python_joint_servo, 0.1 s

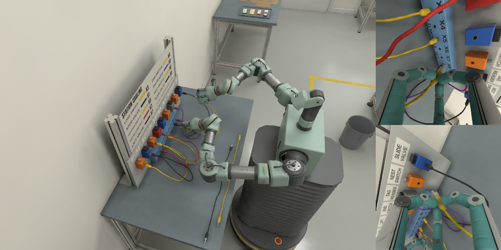R joints 97 50 -91 119 75 -95 -71, 611 -248 197, 77 -8 -63, -63 8 -78, 10, tips 0 -9 131, 14 6 133, -13 6 133. L joints 80 14 -80 100 63 -97 -54, 634 -39 134, 75 -19 -63, 66 28 70, 9, tips 0 7 129, 14 -6 133, -14 -5 133. Torso joints 280. Base. Camera 265 911 1299, 23 -62 -75, -95 -31 -3
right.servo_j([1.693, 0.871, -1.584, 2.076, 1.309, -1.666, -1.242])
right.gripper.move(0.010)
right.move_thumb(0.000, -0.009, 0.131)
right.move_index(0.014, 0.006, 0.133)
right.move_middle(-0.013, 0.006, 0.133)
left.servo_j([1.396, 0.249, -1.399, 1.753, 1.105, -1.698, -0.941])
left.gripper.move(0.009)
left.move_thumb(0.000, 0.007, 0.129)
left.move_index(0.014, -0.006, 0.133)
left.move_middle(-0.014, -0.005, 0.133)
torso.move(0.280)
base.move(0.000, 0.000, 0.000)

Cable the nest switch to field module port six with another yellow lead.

right.servo_j([1.628, 0.821, -1.530, 1.876, 1.226, -1.387, -1.604])
right.gripper.move(0.000)
right.move_thumb(0.000, -0.009, 0.132)
right.move_index(0.000, 0.004, 0.124)
right.move_middle(0.000, 0.004, 0.124)
left.servo_j([1.304, 0.296, -1.406, 1.610, 0.901, -1.276, -1.282])
left.gripper.move(0.000)
left.move_thumb(0.000, 0.006, 0.129)
left.move_index(0.004, -0.002, 0.126)
left.move_middle(-0.004, -0.002, 0.127)
